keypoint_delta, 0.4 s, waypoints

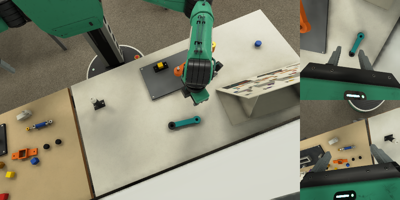R -699 571 350, 0 100 0, 97 0 23, 110. L 69 699 258, 0 100 0, 41 0 -91, 48. Camera 891, -13 93 34, 99 14 0

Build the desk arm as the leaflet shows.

R500500500 L483565451490500499514501498
